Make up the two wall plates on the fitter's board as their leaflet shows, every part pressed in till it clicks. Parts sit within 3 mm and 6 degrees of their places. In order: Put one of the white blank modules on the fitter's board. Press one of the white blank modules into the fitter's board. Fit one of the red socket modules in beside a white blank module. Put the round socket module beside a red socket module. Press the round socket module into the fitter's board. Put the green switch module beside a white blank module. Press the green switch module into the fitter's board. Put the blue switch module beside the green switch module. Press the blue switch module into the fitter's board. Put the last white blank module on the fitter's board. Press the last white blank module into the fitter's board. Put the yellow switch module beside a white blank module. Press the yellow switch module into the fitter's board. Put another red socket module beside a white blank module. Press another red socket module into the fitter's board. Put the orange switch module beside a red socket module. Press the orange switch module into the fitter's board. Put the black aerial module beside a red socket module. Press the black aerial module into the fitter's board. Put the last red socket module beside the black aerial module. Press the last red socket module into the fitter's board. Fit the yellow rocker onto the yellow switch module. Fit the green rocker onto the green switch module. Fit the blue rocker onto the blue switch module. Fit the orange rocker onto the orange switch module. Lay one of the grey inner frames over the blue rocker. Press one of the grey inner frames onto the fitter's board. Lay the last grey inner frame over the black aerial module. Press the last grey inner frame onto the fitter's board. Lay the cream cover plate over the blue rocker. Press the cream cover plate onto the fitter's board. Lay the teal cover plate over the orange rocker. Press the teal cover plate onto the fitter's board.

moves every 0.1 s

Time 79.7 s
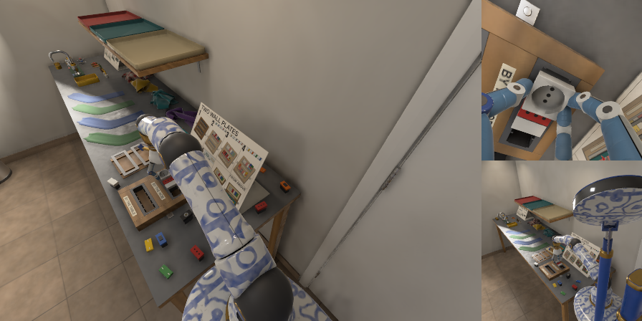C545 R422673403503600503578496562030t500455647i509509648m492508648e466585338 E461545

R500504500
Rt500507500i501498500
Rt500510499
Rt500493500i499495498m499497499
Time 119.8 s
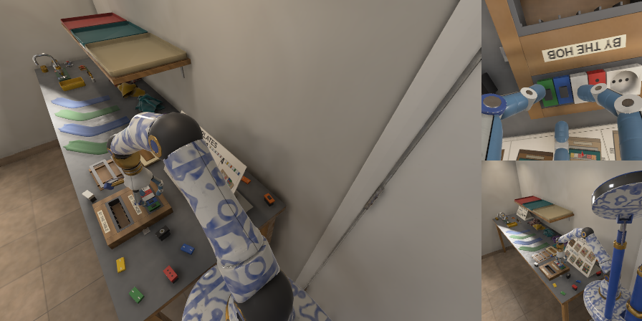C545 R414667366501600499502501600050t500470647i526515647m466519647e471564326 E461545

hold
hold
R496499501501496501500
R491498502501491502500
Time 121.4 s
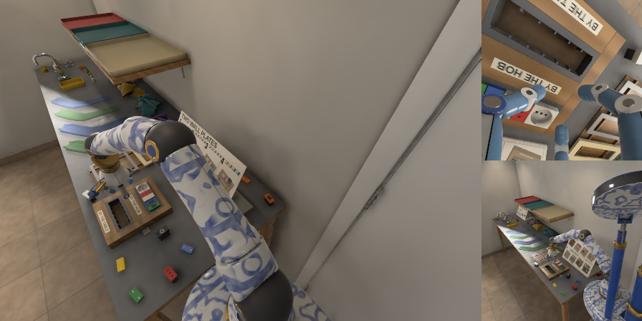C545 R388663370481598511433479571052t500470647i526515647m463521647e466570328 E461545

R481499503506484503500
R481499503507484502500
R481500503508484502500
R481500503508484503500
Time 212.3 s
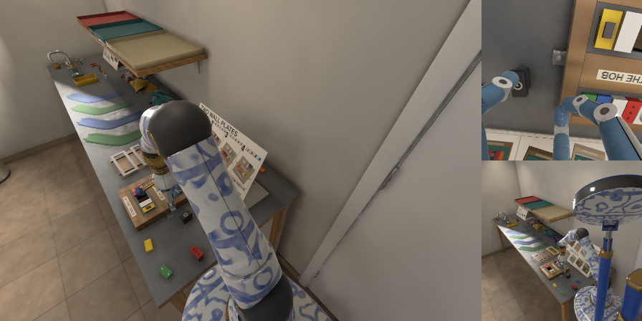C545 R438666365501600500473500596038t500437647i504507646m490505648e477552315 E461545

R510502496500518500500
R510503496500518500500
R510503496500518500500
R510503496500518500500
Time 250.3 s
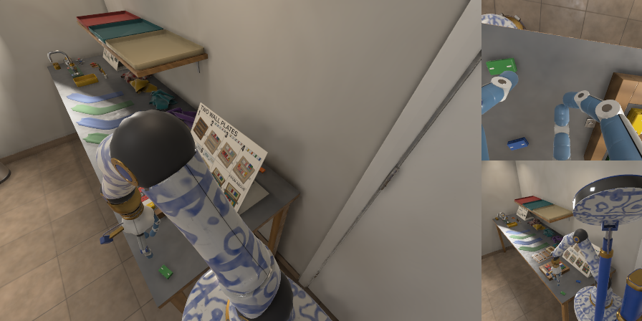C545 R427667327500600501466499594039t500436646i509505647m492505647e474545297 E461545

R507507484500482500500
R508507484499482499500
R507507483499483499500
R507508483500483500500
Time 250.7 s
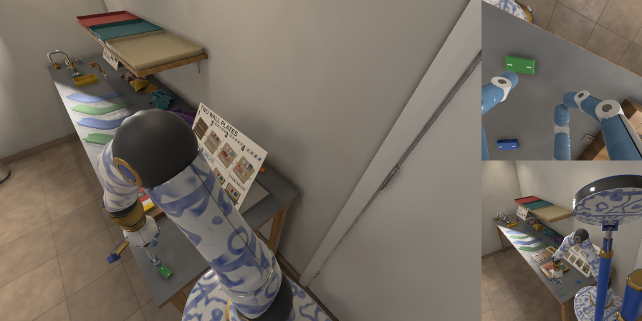C545 R430671319500600500441500581039t500436646i509505647m492505647e476544296 E461545

R507508484500482500500
R507508484500483500500
R507508485500485500500
R505506488499487500500
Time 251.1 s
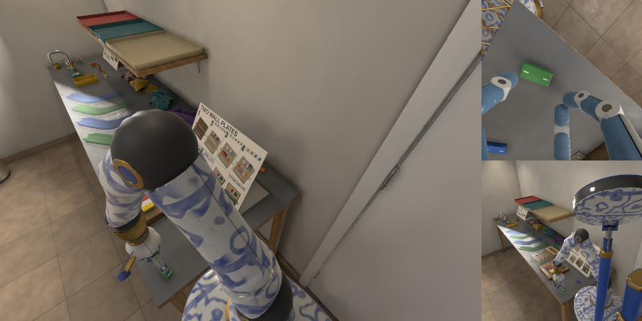C545 R434674312500600500423500563039t500436646i509505647m492505647e476544295 E461545

R503504492499491500500
R502503496
R501501499500499500500
hold
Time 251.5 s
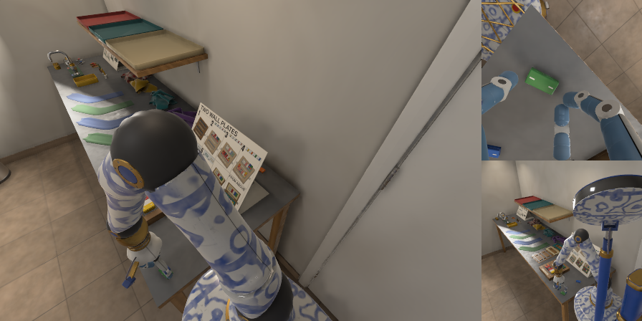C545 R435676310500600500418500557039t500436646i509505647m492505647e476544296 E461545

hold
R502507500t500499500
R503515500
R503516500
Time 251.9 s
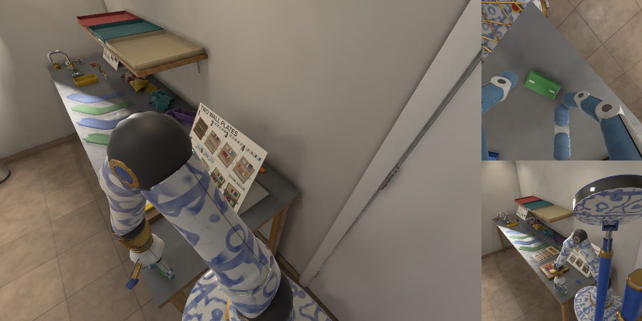C545 R435680310500600499418500557040t500436646i509505647m492505647e474545297 E461545

R502513500t500499500
R502510499
R502507498
R502504499
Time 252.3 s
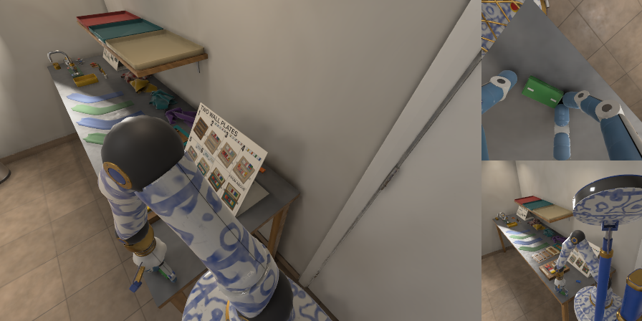C545 R436684310500600500418500557040t500435646i509505647m492505647e470548298 E461545

Rt500499500
hold
Rm499500500
Rt500506501
hold
Rt500506500
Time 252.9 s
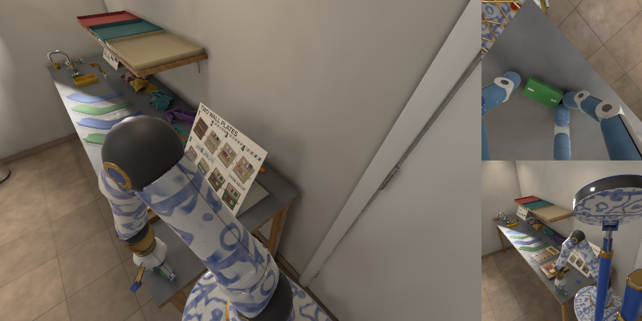C545 R436684310500600500418500557037t500440647i509505646m492505646e470548298 E461545

R501501500t500506500
Rt500506500
Rt500506500
Rt500506500i501500500
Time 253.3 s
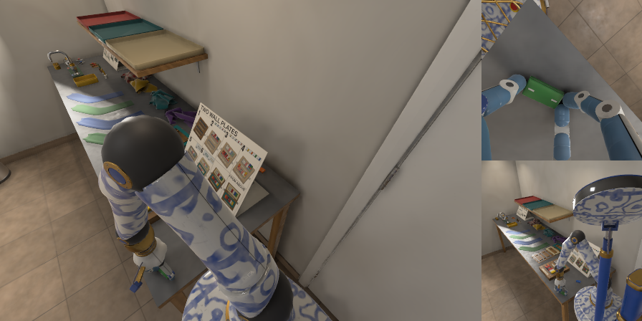C545 R436684310500600500418500557033t500446647i509505646m492505646e470547298 E461545

hold
hold
Rt500506500
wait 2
Rt500504500i500499500
R500500500
R500493500
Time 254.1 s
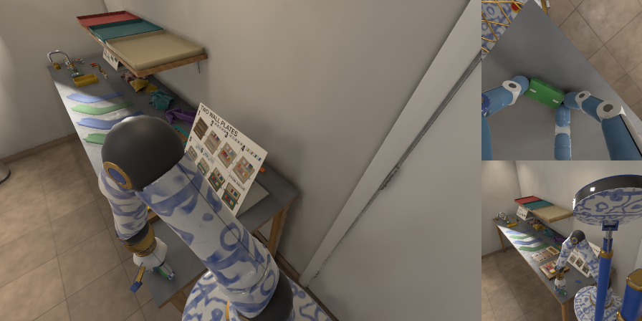C545 R436683310500600499418500557032t500449647i509506646m492506646e470547298 E461545

R500485500
R500482500
R500485500
R500492500
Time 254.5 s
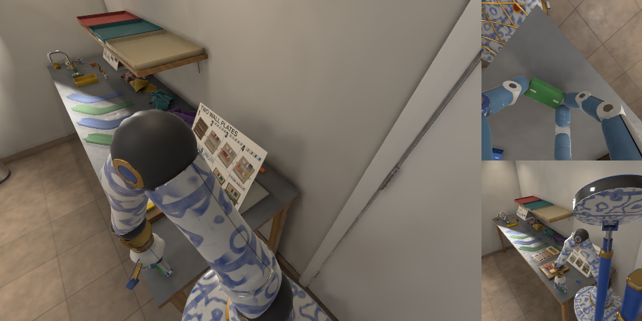C545 R436677310500600500418500557032t500449647i509506647m492506647e476544296 E461545

R500497500
hold
Ri500499500
R500500501500501499500m499499500
R500497506500504499500
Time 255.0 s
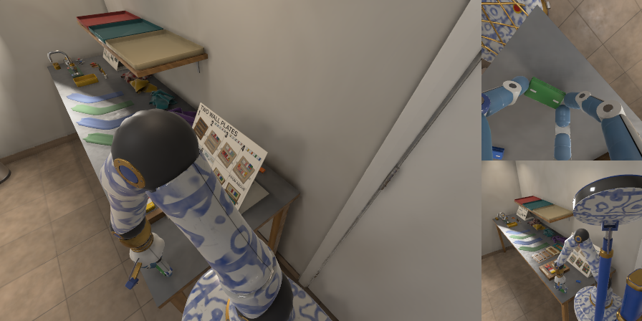C545 R436676310500600500418501557032t500449647i509507647m491506647e476544296 E461545

R501494512500509500500
R502492519500513500500
R502490523500516500500
R501489525500518500500
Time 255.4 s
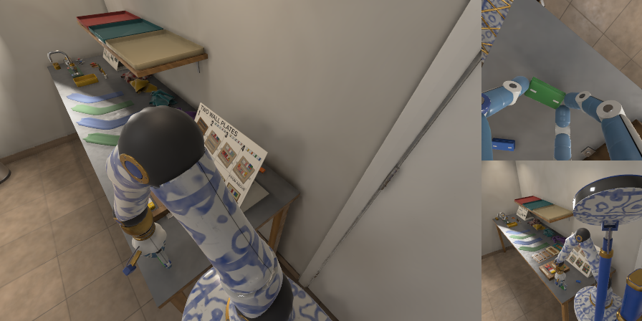C545 R437673317500600499430501571032t500449647i509507647m491507647e478543297 E461545

R502489526500519500500
R501490526500519499500
R501491526500519499500
R501491526500518500500
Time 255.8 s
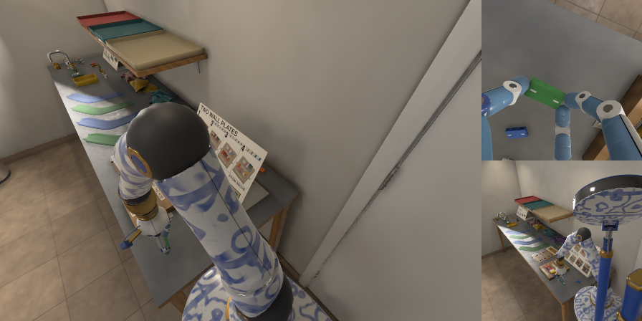C545 R437669329501600499453502588032t500449647i509507647m491507647e479543299 E461545

R502491526501518500500
R502492525501518499500
R501493525500519499500
R502495525500519500500
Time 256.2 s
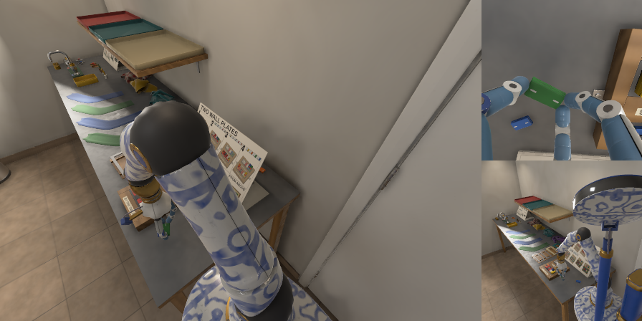C545 R438665340502600499480502598032t500449647i509507647m491507647e479544301 E461545

R502495526500519500500
R501496526500518499500
R501498525501518499500
R502499525501518499500
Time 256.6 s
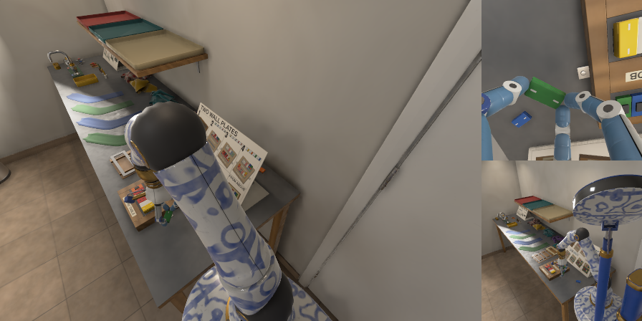C545 R438664350502600498505502600032t500449647i509507647m491507647e476547305 E461545

R502499526501519500500
R501500526500519500500
R501500525500518500500
R502502525501518499500
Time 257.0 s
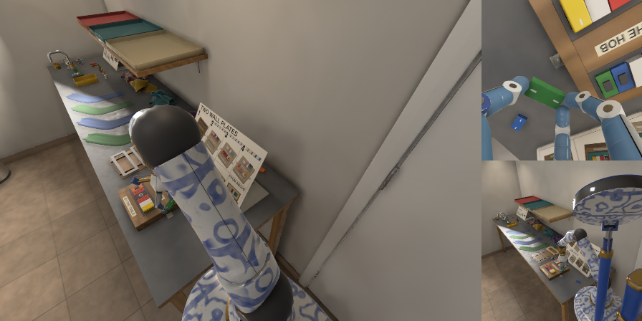C545 R439663363502600498537501593032t500449647i509507647m491507647e473551310 E461545

R502504525501518499500
R501505526501519499500
R501506526501518499500
R501508525501518500500
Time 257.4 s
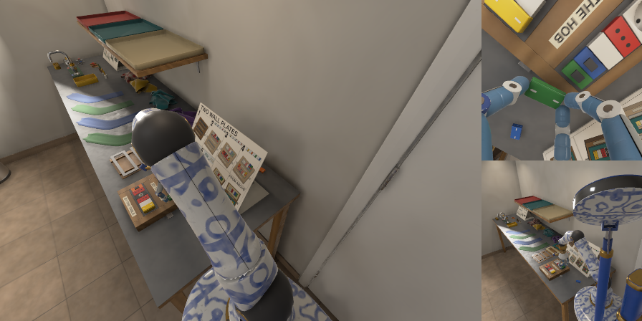C545 R440666374504600498561500579032t500449647i509507647m491507647e469557316 E461545

R501509522501516500500
R501507518501513500500
R501505512500509500500
R501503506500505500500
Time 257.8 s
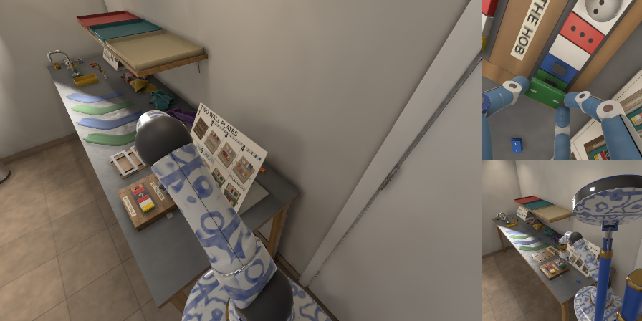C545 R440669382504600497576499565032t500449647i509507647m491507647e467563321 E461545

hold
R500500500501500500500
hold
hold
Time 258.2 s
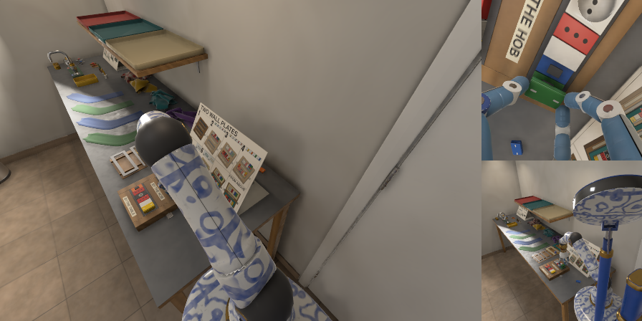C545 R440669383504600498577499564032t500449647i509507647m491507647e466563321 E461545

R499504500
R499508499501499500500
R499510499
R499509500
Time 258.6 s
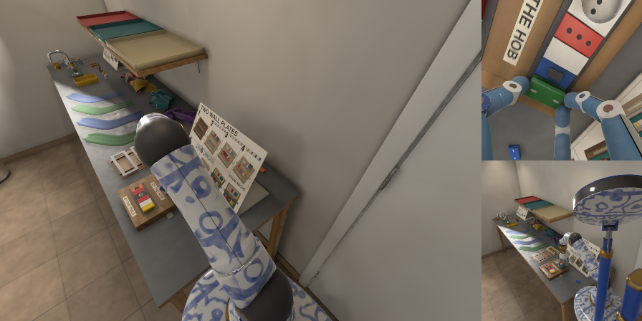C545 R440672382504600498577498564032t500449647i509507647m491507647e466564321 E461545

R500506501
hold
hold
hold
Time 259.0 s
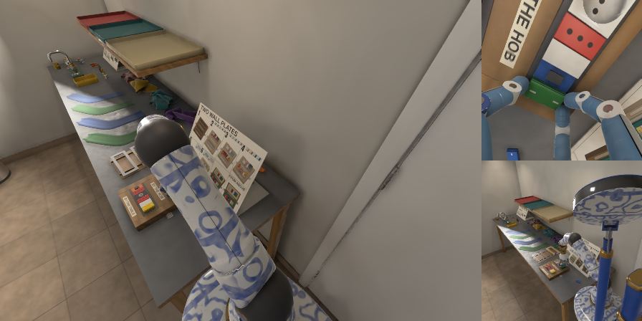C545 R440674382504600498576498564032t500449647i509507647m491507647e465565322 E461545

Rt500495500i500497500m501497500
Rm500497500
Rt500495500i500497500m500497500
Rt500495500i500497500m501497500
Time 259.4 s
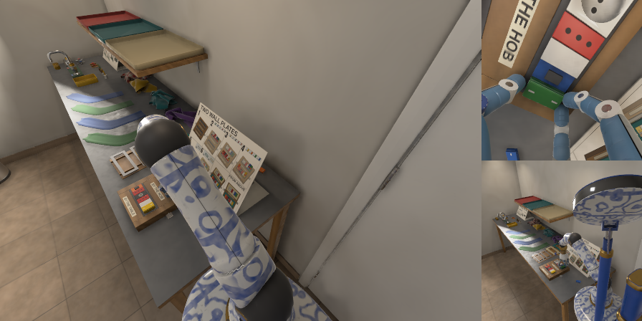C545 R440674383504600499577498564034t500444647i509505647m491505647e465565322 E461545

Rt500495499m501497499
Rt500495500
R499500499
hold
hold
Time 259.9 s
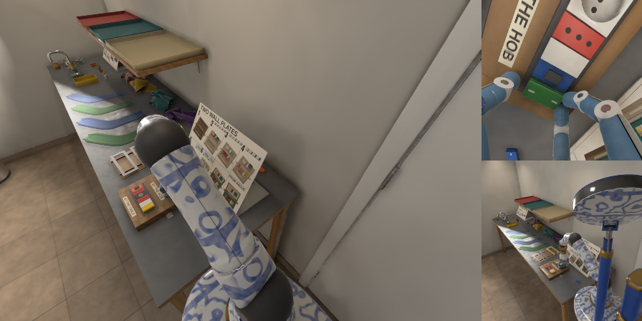C545 R440674383504600499577498564038t500439647i509505647m491504647e465565322 E461545

R501490501
R502482501
R496487496500501501500t500496499i499501499
R489497490500501502500
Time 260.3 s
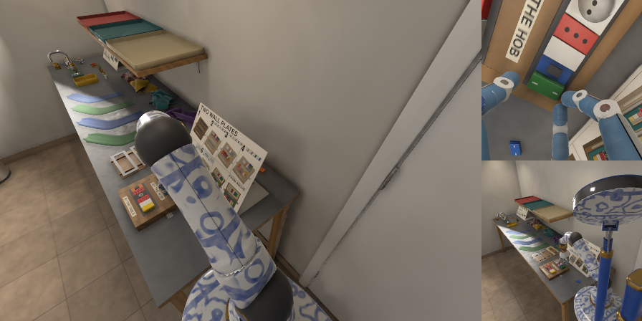C545 R439669382503600499577498564037t500438647i509503647m492502646e466562320 E461545

R487502489501500502500i500502500
R489503490501500502500
R494505494
R498507498
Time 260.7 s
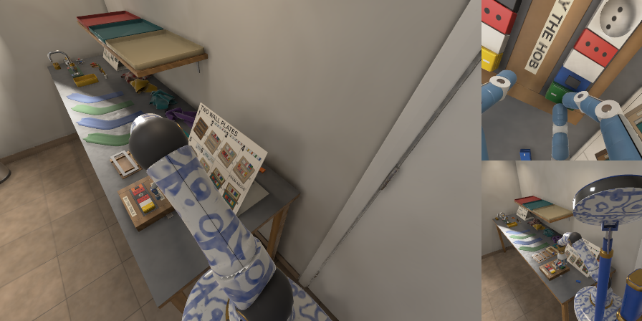C545 R435670378501600500577500564039t500435646i508505646m492502646e465562318 E461545

R500507499
R500506499
hold
hold
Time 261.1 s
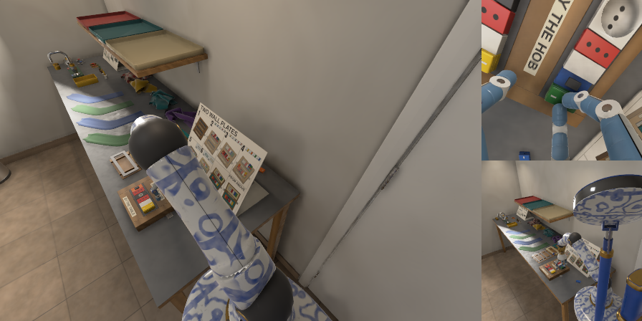C545 R435671378500600500577500564039t500435646i508505646m492502646e465562319 E461545

R502496498500502500500t500502501
R505486494500504500500
R514481487500509500500t500502500
R522483481500515500500
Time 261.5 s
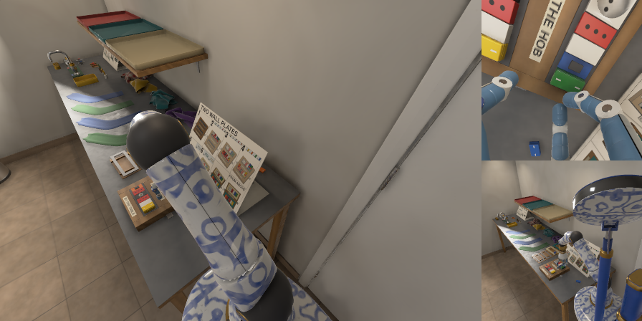C545 R439666374500600501583499555038t500437647i509505647m492502646e468557315 E461545

R525490478500518500500
R526494476499519500500
R527497476499519500500
R527500476499519500500
